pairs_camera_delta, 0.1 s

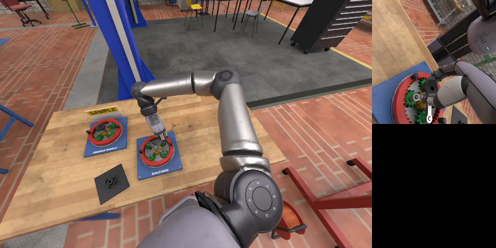R -105 48 557, 0 58 81, 48 71 -51, 26, tips 13 20 104, 20 58 105, 6 60 105, -8 37 47. Base. Head -35 54. Camera 590, 0 -59 -81

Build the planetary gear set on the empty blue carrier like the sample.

position x=-31 y=+32 z=-10 rotation rx=-0.1 ry=-6.5 rz=-8.9 grip=-15 thumb thumb_x=+2 thumb_y=+16 thumb_z=-4 index index_x=-1 index_y=-7 index_z=-2 middle middle_x=+0 middle_y=-8 middle_z=-2 ring ring_x=+0 ring_y=+0 ring_z=+0 | base forward=+0 left=+0 turn_left=+0.0
